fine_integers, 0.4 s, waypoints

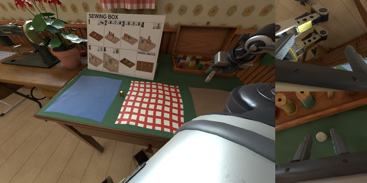R 205 -580 844, 35 -39 -85, -75 -66 0, 40. L 191 334 893, -8 -36 -93, 97 -23 0, 110. Base. Head -35 46. Camera 106 -46 1105, 57 -40 -72, -57 -82 0
20515,-57972,84391,25748,-11596,7313,4012,19077,33410,89315,22540,17757,-4349,11000,0,0,0,-6123,8034

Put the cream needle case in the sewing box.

20725,-58186,82508,25745,-11594,7333,3212,19074,33402,89315,22542,17759,-4348,11000,-4,0,2,-6119,8034
